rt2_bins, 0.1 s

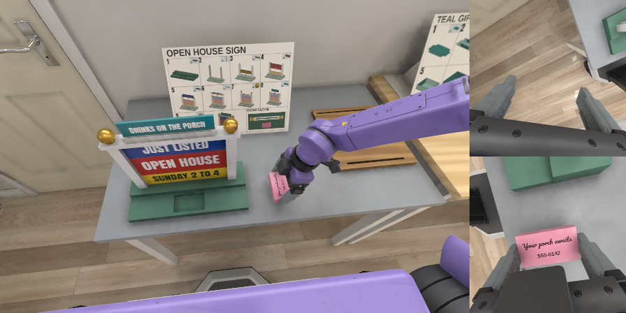R 387 -172 820, 0 24 -97, 100 0 0, 88. L 476 530 1103, 0 0 -100, -60 -80 0, 94. Base. Head -6 56. Camera 120 -7 1384, 56 -6 -83, -10 -99 0

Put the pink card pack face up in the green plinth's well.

0 128 128 128 128 128 128 43 128 128 128 128 128 128 0 128 128 128 128 128
